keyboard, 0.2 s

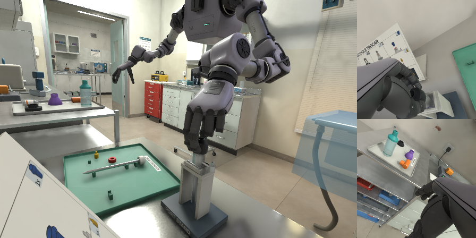R -345 87 1182, 0 100 0, -82 0 -57, 96, tips 15 -12 123, 26 105 124, 5 106 125, -16 106 122, -40 102 103. L 54 146 364, 1 100 0, 54 0 84, 24, tips 15 -30 124, 22 -67 125, 5 -71 125, -12 -42 56, -28 -39 51. Base. Camera 327, 2 26 97, 100 -7 0

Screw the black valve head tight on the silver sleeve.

L> d2 e23 x15
